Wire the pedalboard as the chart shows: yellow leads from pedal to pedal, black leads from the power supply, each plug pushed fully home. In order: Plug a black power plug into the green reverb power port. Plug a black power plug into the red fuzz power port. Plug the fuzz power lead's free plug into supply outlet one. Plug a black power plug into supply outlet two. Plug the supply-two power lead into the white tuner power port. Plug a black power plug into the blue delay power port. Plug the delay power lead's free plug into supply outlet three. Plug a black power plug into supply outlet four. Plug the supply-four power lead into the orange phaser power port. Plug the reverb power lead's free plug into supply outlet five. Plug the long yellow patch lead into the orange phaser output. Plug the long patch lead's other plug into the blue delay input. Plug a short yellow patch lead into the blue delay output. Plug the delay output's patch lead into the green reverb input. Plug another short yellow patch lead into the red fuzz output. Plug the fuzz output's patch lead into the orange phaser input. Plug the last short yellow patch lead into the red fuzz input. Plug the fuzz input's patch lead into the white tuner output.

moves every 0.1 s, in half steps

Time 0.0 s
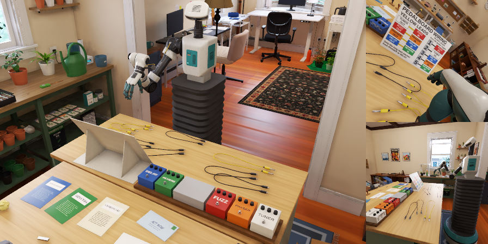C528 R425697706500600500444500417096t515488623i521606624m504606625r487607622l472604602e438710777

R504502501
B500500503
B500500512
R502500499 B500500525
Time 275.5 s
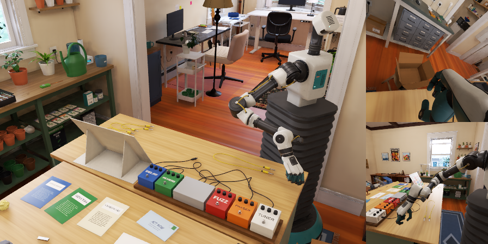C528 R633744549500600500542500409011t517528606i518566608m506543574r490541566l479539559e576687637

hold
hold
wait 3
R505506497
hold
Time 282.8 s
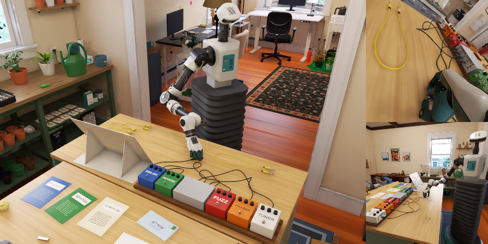C528 R520762623500600500541500409010t517530607i518565608m506543574r490540566l479539560e478713718

R499508498
R495504496
R491502495
R489502495
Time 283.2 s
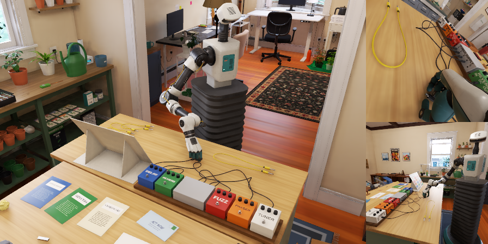C528 R518763622500600500541500409010t517530607i518565608m506543574r490540566l479539560e477712718

R487502494
R487502494
R487500494
R489500495
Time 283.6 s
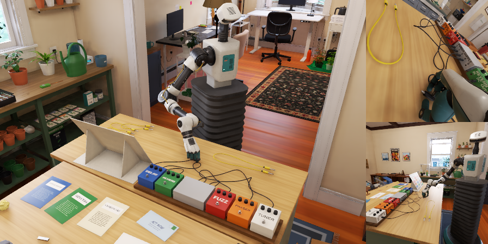C528 R516763621500600500541500409010t517530607i518565608m506543574r490540566l479539560e475710717

R491502495
R493504496
hold
hold
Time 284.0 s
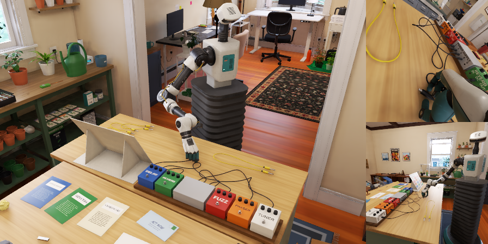C528 R514763620500600500541500409010t517530607i518565608m506543574r490540566l479539560e474709716

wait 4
R501502502
hold
hold
hold
Rt500505500i500494500
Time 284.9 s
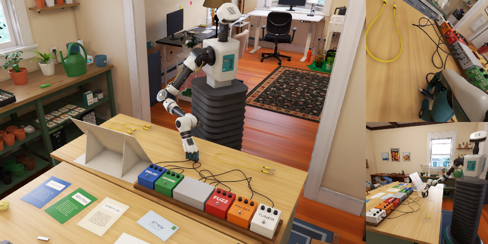C528 R514763621500600500541500409010t517530607i518565608m506543574r490540566l479539560e473709716

hold
hold
Ri501494500
Ri501494499
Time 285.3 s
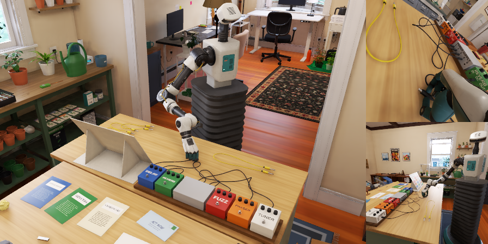C528 R514763620500600500541500409002t517534607i518559609m506543574r490540566l479539560e473709716

Rt500497500i500498499
Rt501501499i501496498m500500499r500500499l500500499
Rt501504497i501495497m500500497r500500497l500500497
hold
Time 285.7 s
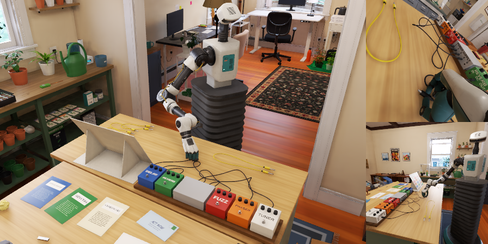C528 R514763621500600500541500409002t518533606i519556608m506543573r490540565l479539559e473709716

Rt500504498m500500497r500500497
Rm500500497r500500497l501501498
Rm500500497l501501498
Rm500500497r500500497l501501498
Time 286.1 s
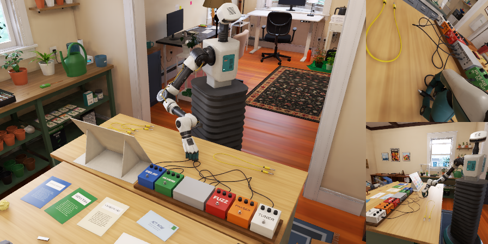C528 R514763621500600500541500409001t518534606i519556608m506543568r490540561l479540555e473709716

Rm500500497r500500497l500500498
hold
Rt500504498i501495498m500501498r500501498l500501498
R502498501t500506497i501493497m500501498
